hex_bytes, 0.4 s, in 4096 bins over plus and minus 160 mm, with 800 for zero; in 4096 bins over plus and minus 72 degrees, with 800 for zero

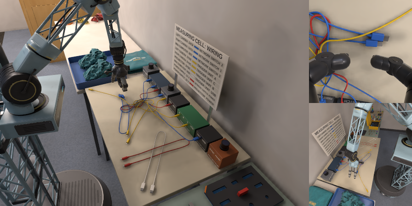R -206 825 1205, 5 99 -12, -43 13 89, 31, tips 0 -28 158, 30 124 157, 0 26 160, -30 125 157. Base. Camera 909, 1 62 79, 100 -1 0

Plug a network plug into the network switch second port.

B3A6C69588447EF815CB4800800800800800800800800800800800800800800800
